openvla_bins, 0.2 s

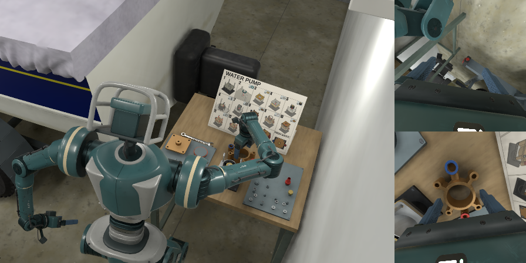R 214 90 1906, -6 69 72, 66 -51 54, 88. L -622 423 1933, 57 13 81, -82 -1 58, 110. Base. Camera 2283, 6 -69 -72

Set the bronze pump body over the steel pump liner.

127 137 136 128 128 128 204 128 128 128 128 128 128 255 128 128 128
